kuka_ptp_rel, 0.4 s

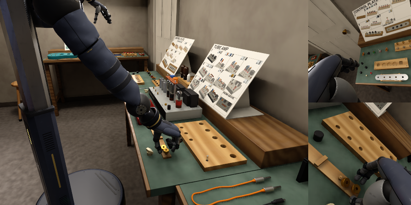R joints -61 47 11 84 71 2 -6, 142 -569 31, 0 0 -100, 93 -36 0, 31, tips 15 24 124, 24 70 125, 6 70 125, -10 40 66, -22 40 59. L joints 33 74 -18 129 63 -84 43, 459 329 454, 0 0 -100, -100 0 0, 96, tips 15 12 123, 21 -106 124, 4 -106 125, -13 -107 122, -28 -104 102. Torso joints 930. Base. Camera -291 -955 450, 64 66 -38, 72 -69 0

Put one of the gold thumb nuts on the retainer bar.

R: PTP_REL {A1 0.21, A2 0.26, A3 -0.56, A4 -0.33, A5 0.02, A6 0.38, A7 0.26}
R: GRIP(25.2)
R: SET_thumb({thumb_x -0.2, thumb_y 3.7, thumb_z -0.1})
R: SET_index({index_x 0.0, index_y -3.4, index_z 0.1})
R: SET_middle({middle_x 0.0, middle_y -5.1, middle_z 0.0})
L: PTP_REL {A1 0.12, A2 -0.13, A3 -0.09, A4 -0.04, A5 -0.06, A6 -0.12, A7 -0.02}
